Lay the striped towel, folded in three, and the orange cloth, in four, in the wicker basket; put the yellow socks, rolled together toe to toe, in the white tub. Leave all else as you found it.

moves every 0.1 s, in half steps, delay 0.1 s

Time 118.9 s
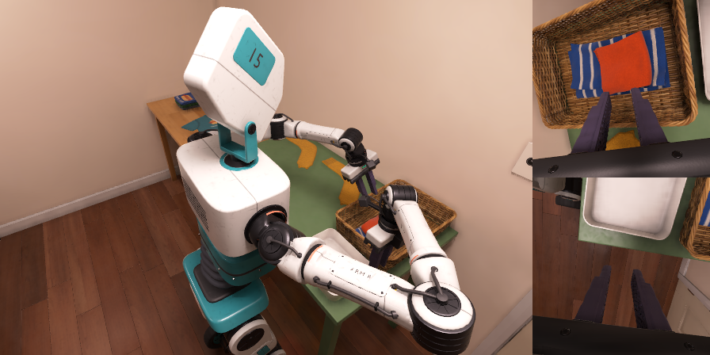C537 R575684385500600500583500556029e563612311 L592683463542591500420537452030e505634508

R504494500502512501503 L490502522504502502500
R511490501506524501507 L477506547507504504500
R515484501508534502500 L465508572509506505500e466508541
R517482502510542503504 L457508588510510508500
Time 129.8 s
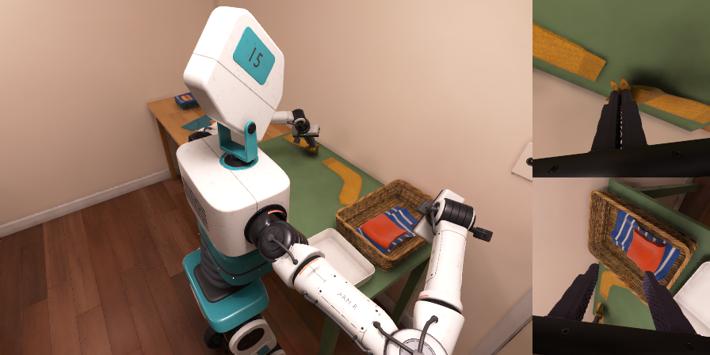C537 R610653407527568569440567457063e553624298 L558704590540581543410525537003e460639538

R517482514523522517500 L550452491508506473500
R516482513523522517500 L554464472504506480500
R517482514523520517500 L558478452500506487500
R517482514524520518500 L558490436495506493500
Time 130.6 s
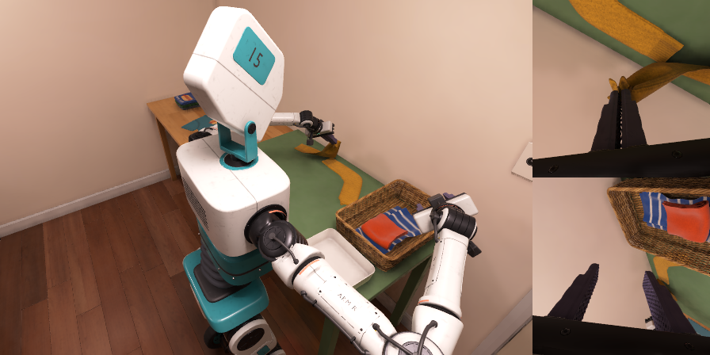C537 R617646413535548580416554504063e552626298 L582692573563568539423545545003e465641536

R513490518531512515500 L563502418495508497500
R514492517531512515500 L563502418495508497500
R515494515531512515500 L561502417494508494500
R513494514531512515500 L559502416494508494500
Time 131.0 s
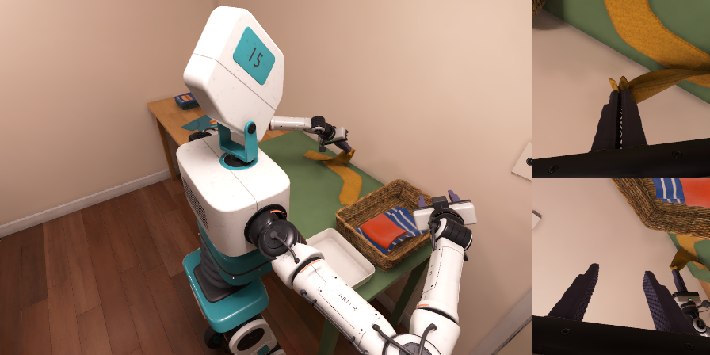C537 R620644417539533586412541524063e551627297 L596692554566568532427549547003e476642531

R514494517531514515500 L549508422493506496500
R513492518529514514500 L535514428494506499500
R506494519524508511500e511488508 L514518449496504503500e512506491
R501496514517504507500e506492506 L499518468497502505500e511498492
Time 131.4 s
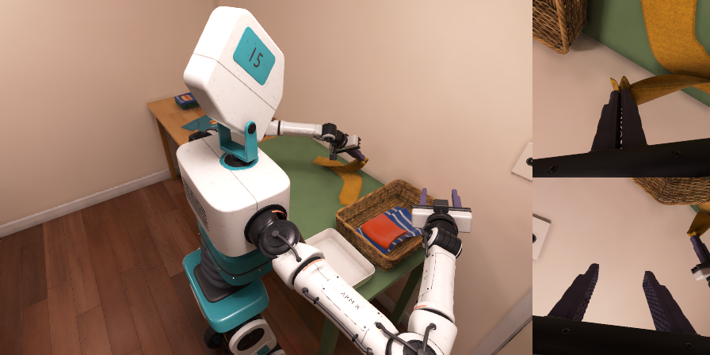C537 R623642421545517588412524541063e553627298 L606694537569568525430553548003e485644526

R506496506513506505500e506492506 L493516476498500508500e511498497
R508498502511506506500e505474507 L492516477497500510500e506500497
R510494503511506506500e509474509 L492516477497500510500
R511494506518510510500e513480514 L482528470497500514500
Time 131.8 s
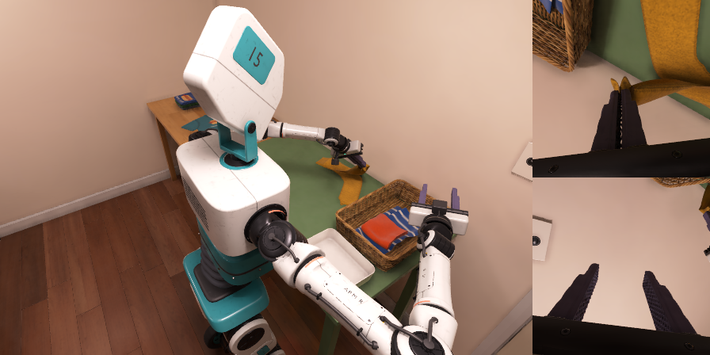C537 R624642423547510588412515545063e554625300 L606697531566572523428551547003e487644524

R512496511525512513500e518486517 L468544458495500518500
R510500510519508511500e516496513 L459556450495498522500
L458558452495498522500
L462556452495500522500
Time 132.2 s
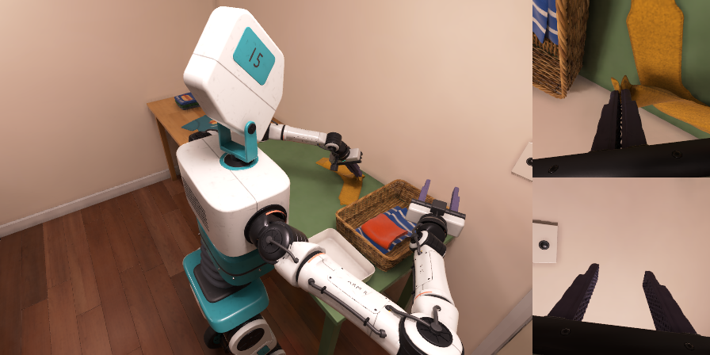C537 R626641425552501585415501552063e557621303 L599706522556580522422542545003e489645523

L466556459497498521500
R500500500500500500500 L472556464502498522500
L477556471504498523500
L479556472505496521500
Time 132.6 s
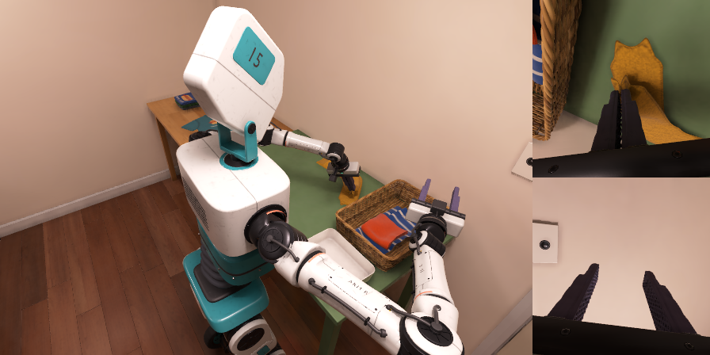C537 R627640425553500585415500553063e558621303 L592719513542588521415530544003e492648519

L480556473505496521500
L487538482502498513500
L495514493502500505500
R499500502
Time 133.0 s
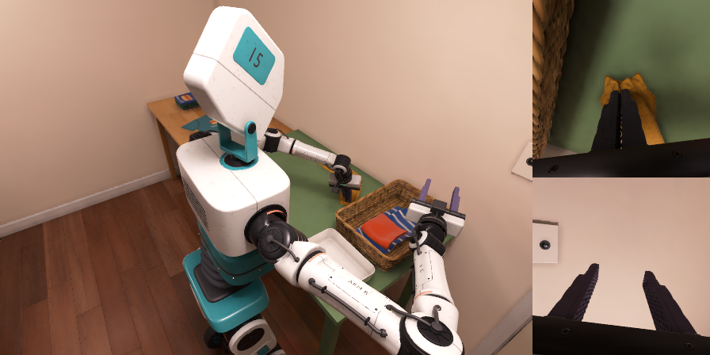C537 R627641425553500585415500553063e558621303 L588730508529593524411517543003e498651512

hold
L500500500500500500523
hold
hold
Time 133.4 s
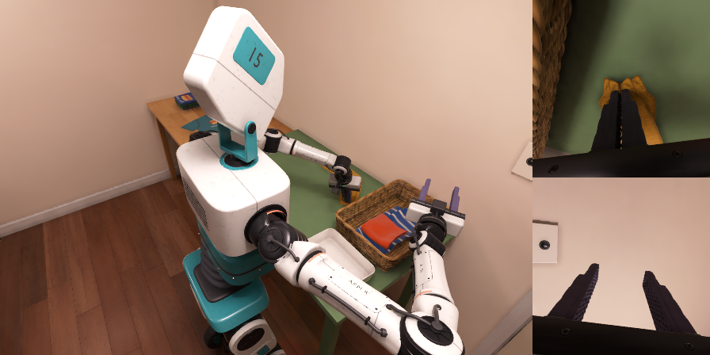C537 R627641425553500585415500553063e558621303 L588730508528593525411515543003e498651511

hold
L500498500
L500472500498498499500
L502438501496494498505
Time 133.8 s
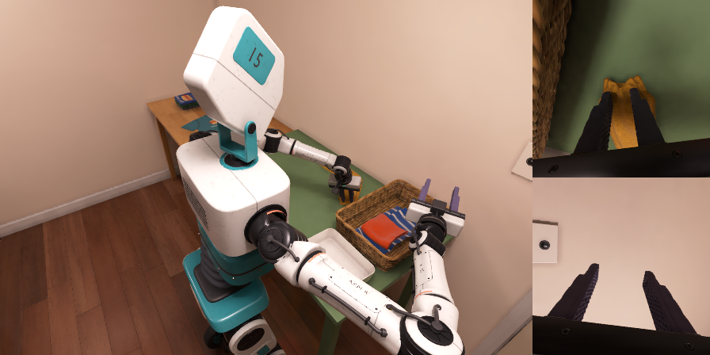C537 R627641425553500585415500553063e558621303 L588730508528593525411515543026e498651511

L503442504490476497500
L502472505478454495505
L503492506472442494500
L502500508472438494504
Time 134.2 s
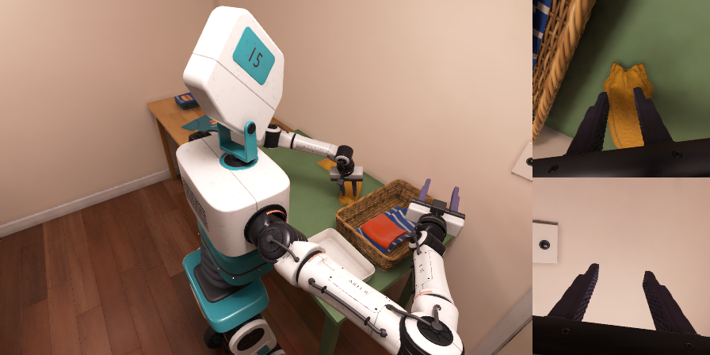C537 R626641425553500585415500553063e558621303 L588720508526594521405521524036e498647513

L503500506473438492500
L505500507471438491504
L504500509470438493500
L502500508472438494505
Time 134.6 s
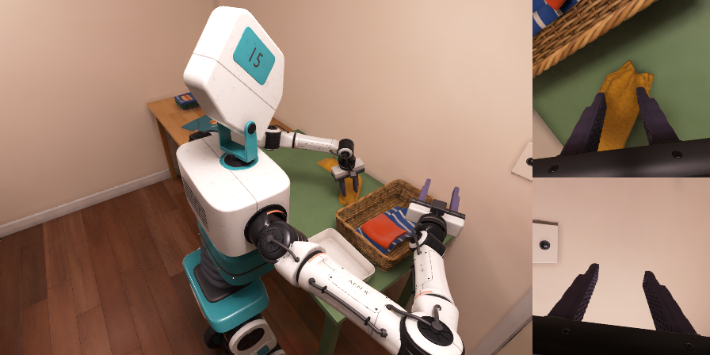C537 R627641425553500585415500553063e558621303 L589720510524596512408526472044e499649512

L503500506473440492500
L504500509473440492505
L504500509473438492500
L503500506471438491504
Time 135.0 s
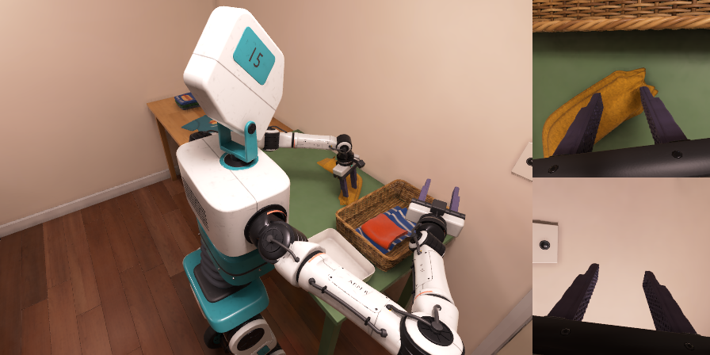C537 R627641425553500585415500553063e558621303 L590720512526597502433519429054e497650513

L503500506471438491500
L502500508472440494500e482522508
L502500505480458496500
L501502503492482498500
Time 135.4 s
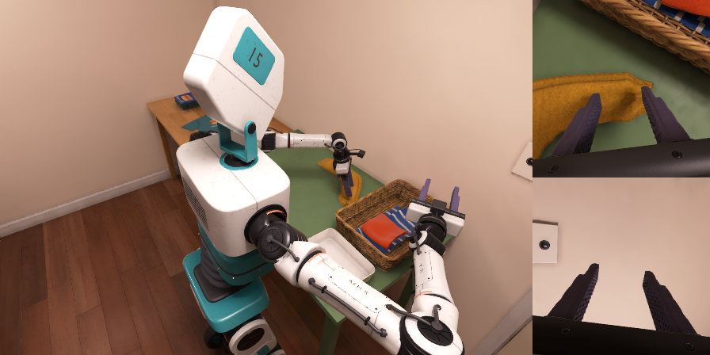C537 R626641425553500585415500553063e558622303 L590719513532594494474503403058e493654515

L502500501
hold
hold
L500528500
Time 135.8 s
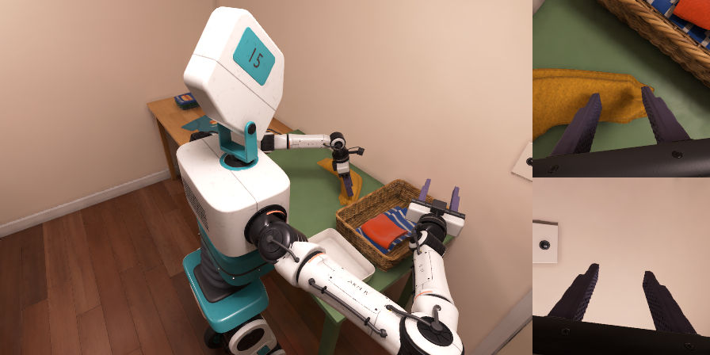C537 R627641425553500585415500553063e558622303 L590720514534594494482500402058e493655516

L500564500503502499500
L498568499
L500540500
L500516500
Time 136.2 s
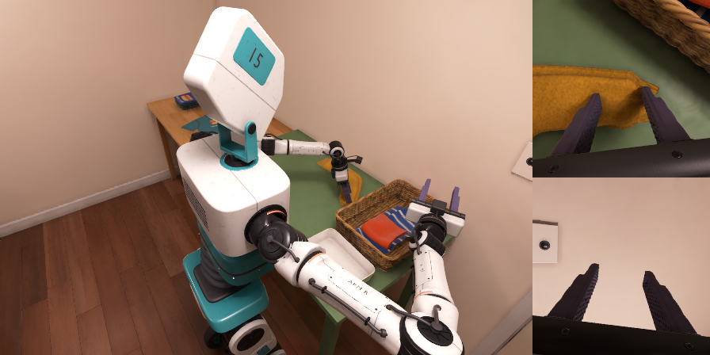C537 R627641425553501585415500553063e558622303 L590731514534594494481501402058e493659513

hold
hold
L499504502500500500490
L499504502500500500490
L500504500499500502490
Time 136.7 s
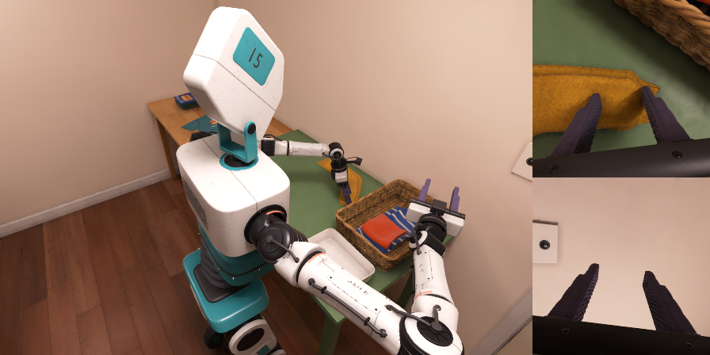C537 R626641425553500585415500553063e558622303 L591731514534594494481501402058e493660513

hold
L498504499500500500490
L497504501500500500490
L499504502500500500490
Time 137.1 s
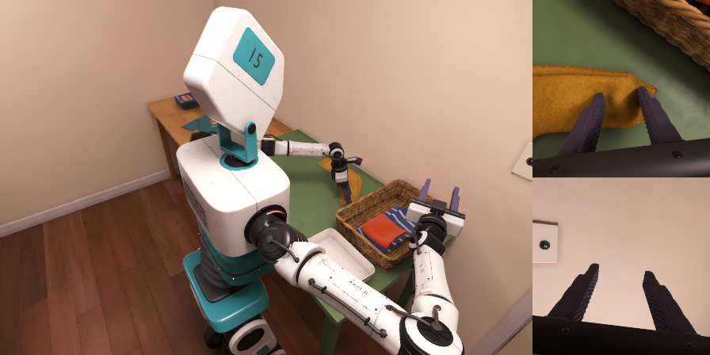C537 R626641425553500585415500553063e558622303 L591731514534594494481501402048e493659513

hold
hold
hold
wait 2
L497504501499500502490
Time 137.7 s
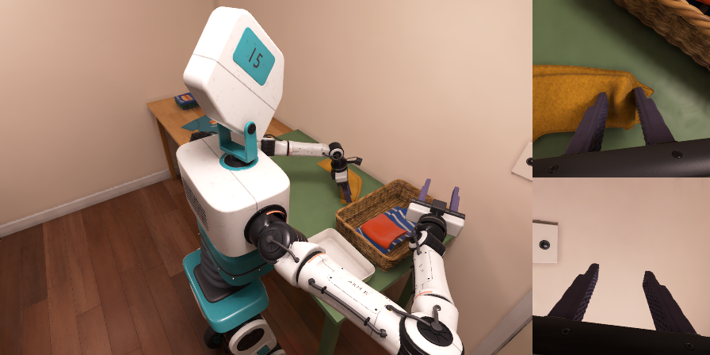C537 R626641425553500585415500553063e558622303 L591731514534594494481501402038e493660513

L498504499499500502490
L498504499500500500490
L498504499500500500490
L499504502500500500491
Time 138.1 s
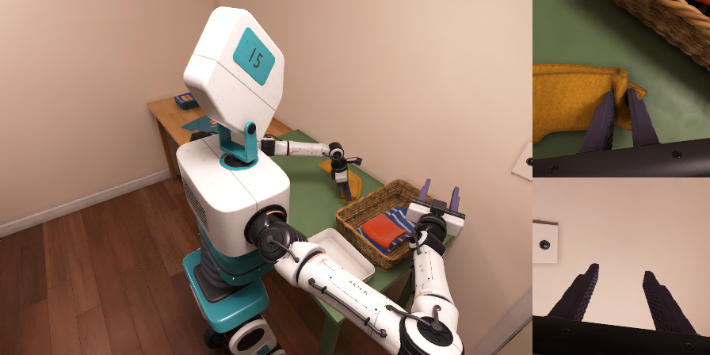C537 R626641425553500585415500553063e558622303 L591731514534594494481501402019e493660513

L499504502499500502491
L497506501499500502495
L498504499500500500495
hold
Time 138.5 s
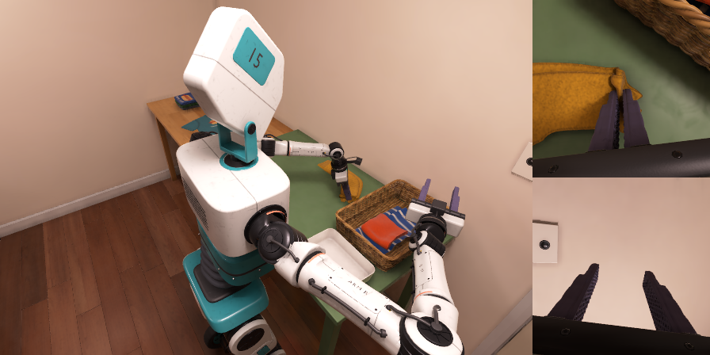C537 R626641425553500585415500553063e558622303 L591731514534594494481501402007e493659513

hold
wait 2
L497498501499500502500
L502470505
L505434512
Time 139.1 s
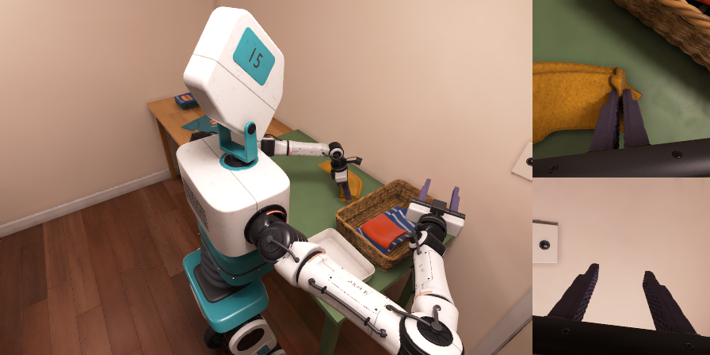C537 R627641425553500585415500553063e558622303 L590731514534594494481501402007e493659513

L504438509
L503472504
hold
L500500500
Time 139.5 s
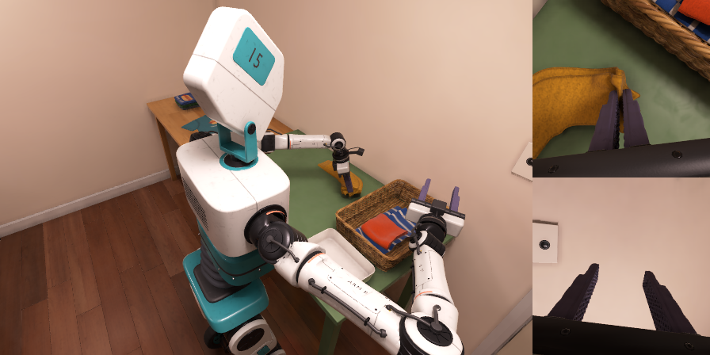C537 R627641425553500585415500553063e558622303 L591721515534594494481501402007e493655515

hold
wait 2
R499500502510500515500 L497482505499504497500
R497500505521500532500e503512499 L495462513501508494500
R495500509530498550500 L491442520500510491500
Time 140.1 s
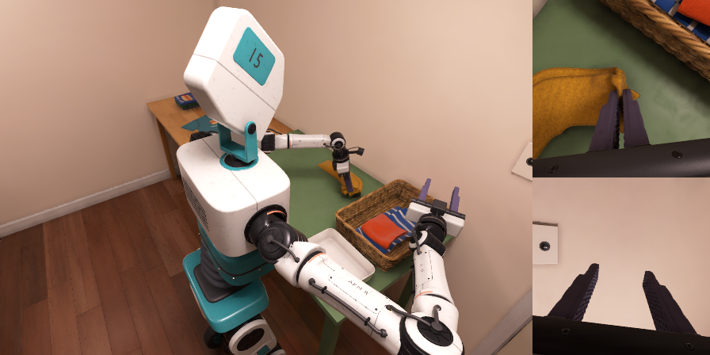C537 R627641425553500585415495553063e558622303 L591719516534594493480501402007e493655516

R493502508535498558500e501520498 L491434520500512491500
R496500507530500549500e499522497 L493442517500512491500e488492518
R497500505521498537500e500518500 L493458512499510493500e487490516
R498500504518498530500 L496466511500508496500
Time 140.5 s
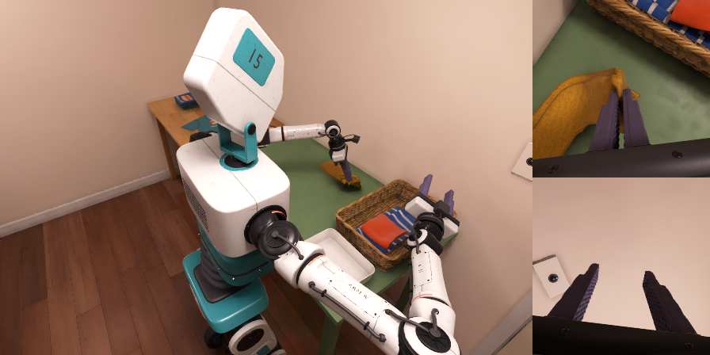C537 R625641427552500585425452546063e558626303 L589706520540591491472503404007e488652521

R498498504517500527500e498524499 L494468511500506496500e496492507
R495500504519500531500 L494462511501508494500e486490513
R494502506525498538500 L492460511501508494500
R492500510525498541500 L493452512499510493500
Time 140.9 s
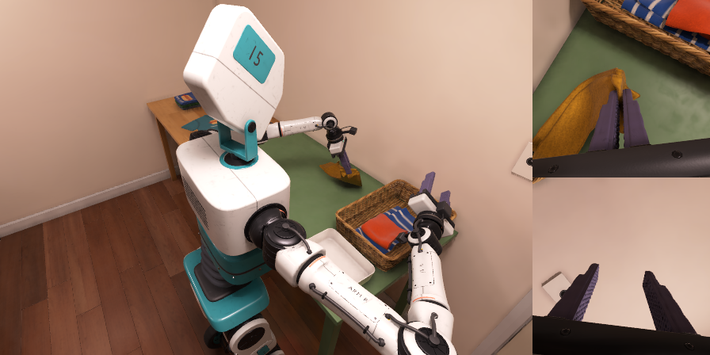C537 R625641428551501586439430537063e558630303 L588699522543589489466505406007e485649524

R490498515525498546500 L492444507502514492500
R481498526529494555500e507520508 L486432497507524492500
R470498538531490565500e514520517 L478422486512536491500
R462500550528488570500e520514522 L477416476516542491500
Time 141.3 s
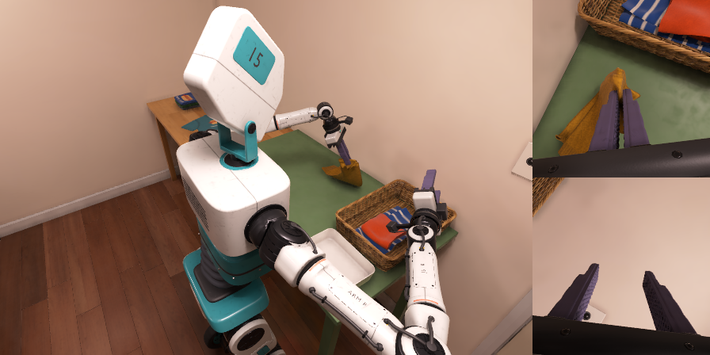C537 R622640431549501587468407519063e559635304 L586686524547587486456510411007e481645528

R455496557528488570500e524512527 L474414468518544492500
R455500557528488570500e523522529 L473414465518546492500
R455500557528488570500e523532533 L472414464518546492500
R455500557530488571500e521542537 L472414464518546492500
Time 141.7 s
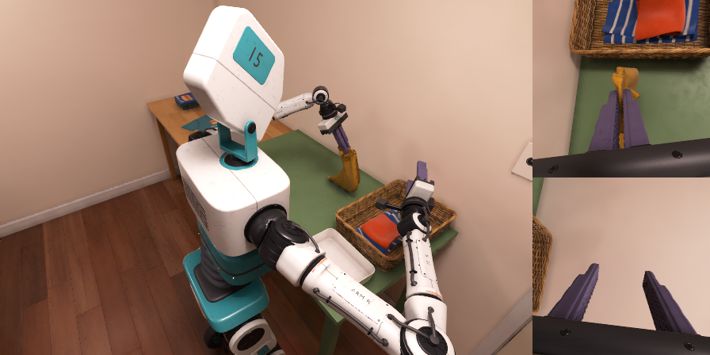C537 R613640443539505592520402497063e564639310 L580667517548586482431525432007e478638531

R453498557530486571500e515558543 L473414465518546492500
R451498557528486570500e509578550 L477418467518546492500
R446498557524486568500e502590558 L480422466517542489500
R438496560517484561500e500584566 L487432470517530489500
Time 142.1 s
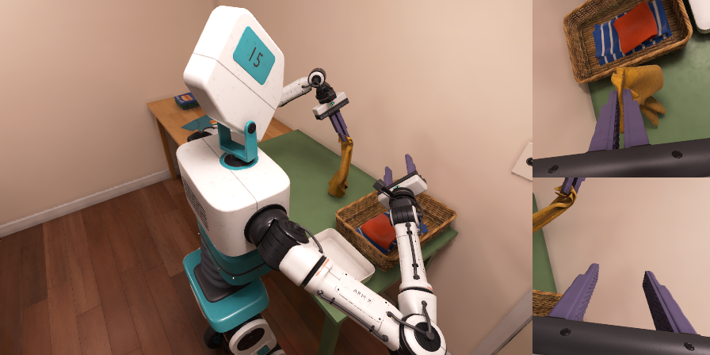C537 R603640456527503596568429483063e567651319 L574648510547585478415538464007e479630531

R428494561510482558500e497578576 L493438471517522486500
R422494560507480554500e490582586 L497444471517518486500
R419494561507480554500e479584598 L498446474517516486500
R419494561507480554500e467582607 L501446473517516486500
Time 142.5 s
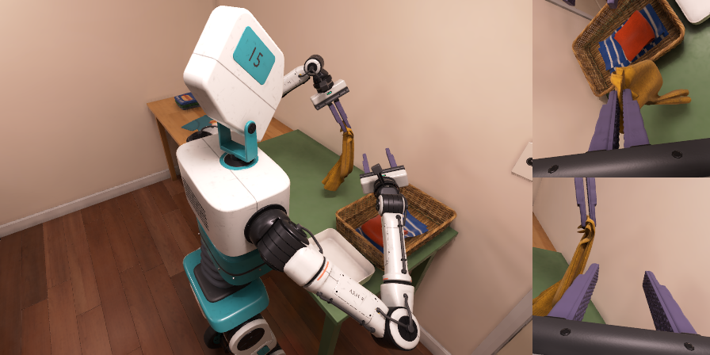C537 R587639469512502599594469489063e566670336 L572634503551583480414550487007e479624531

R431494551506482544500e462566595 L501456478513514489500
R462496527503490524500e476534553 L500478488507508492500
L501494498
hold
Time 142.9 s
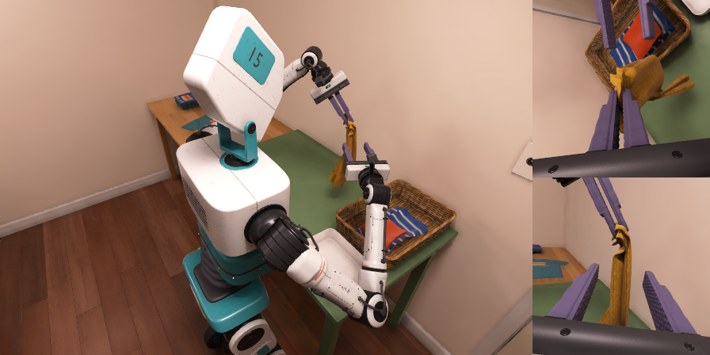C537 R574638479500501600600500500063e560683354 L572625499556581483418557500007e480620530

hold
hold
hold
hold
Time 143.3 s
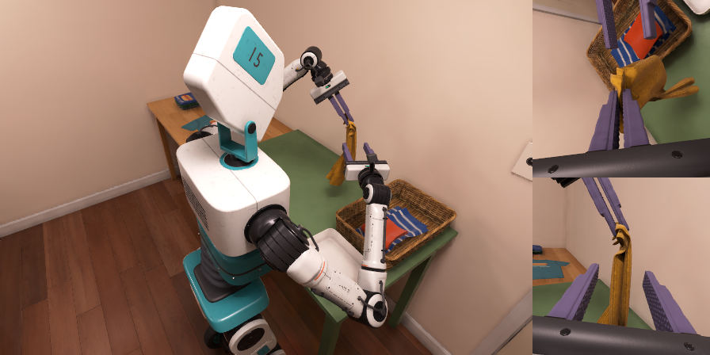C537 R574638479500501600600500500063e560683354 L572625499557580482418558500007e480620530

hold
hold
hold
hold
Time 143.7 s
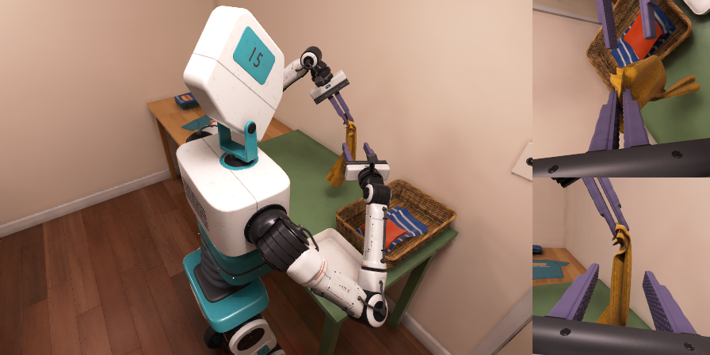C537 R574638479500501600600500500063e560683354 L572625499557580482418558500007e480620530

hold
hold
hold
hold
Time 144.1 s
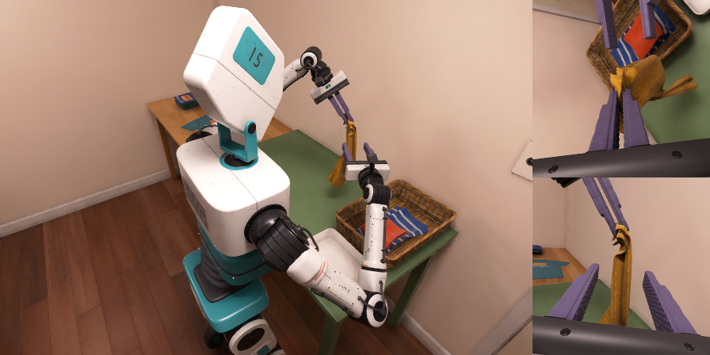C537 R574638479500501600600500500063e560683354 L572625499557580482418558500007e480620530

hold
hold
hold
hold
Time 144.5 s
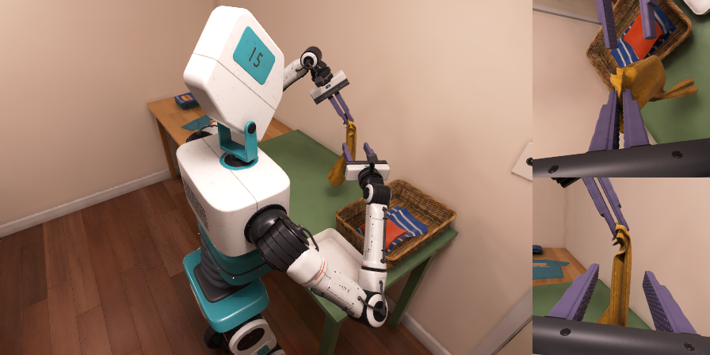C537 R574638479500501600600500500063e560683354 L572625499557580482418558500007e480620530

hold
hold
hold
hold
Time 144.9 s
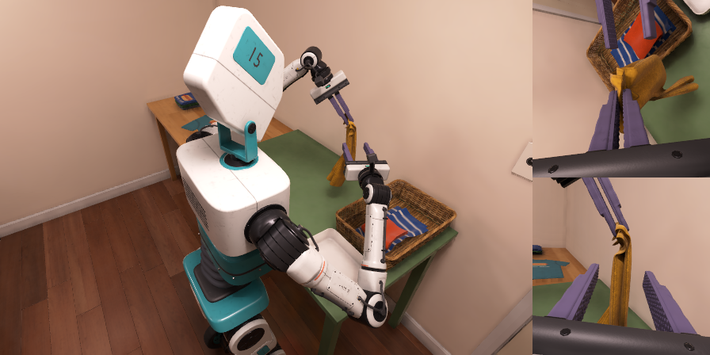C537 R574638479500501600600500500063e560683354 L572625499557580482418558500007e480620530

hold
hold
L500500484
L501500464
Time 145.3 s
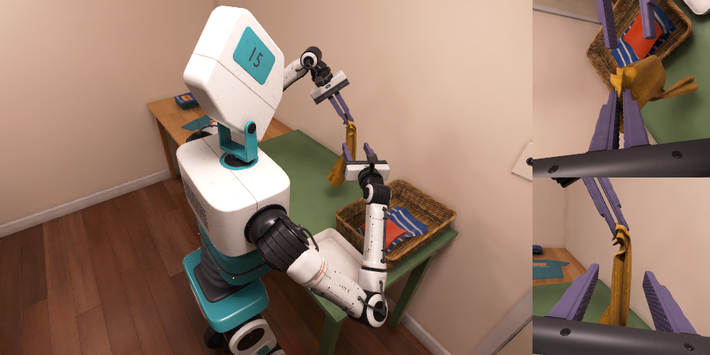C537 R574638479500501600600500500063e560683354 L572625498557580482418558500007e480620530

L500500445
L500500436
L501500432
L500498434
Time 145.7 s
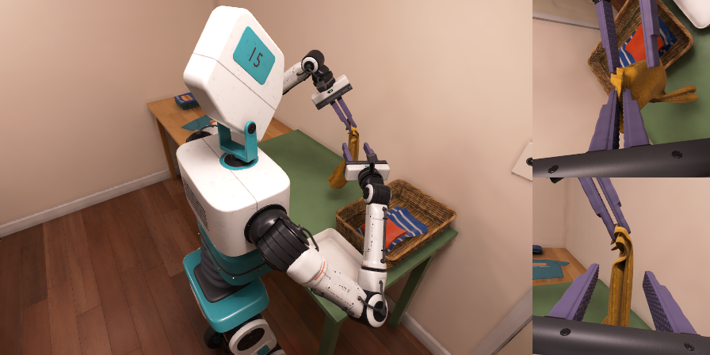C537 R574638479500501600600500500063e560683354 L572625486557580483418558500007e483619528

L500498459500502500500
hold
hold
R500502500500500500460
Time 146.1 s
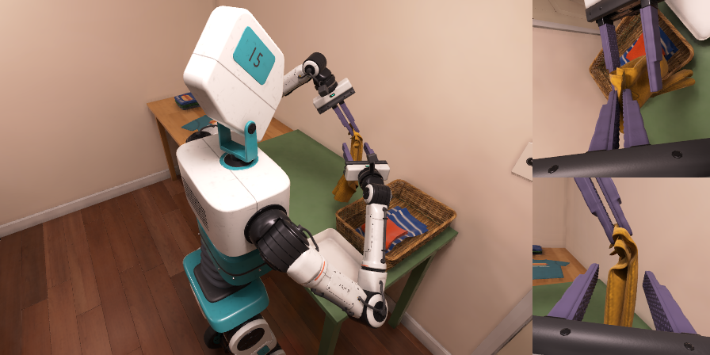C537 R574638479500501600600500500063e560683354 L572625479557581482418558500007e487618526

R500500500500500500460
R500500500500500500460
hold
R500500500500500500460
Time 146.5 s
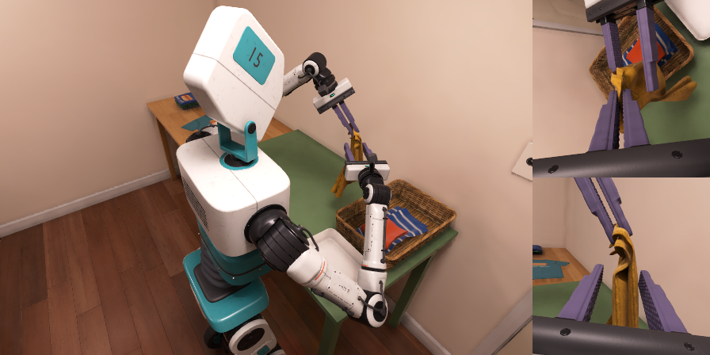C537 R574638479500501600600500500040e560683354 L572625479557581482418558500007e487618526

R500500500500500500470
hold
hold
hold
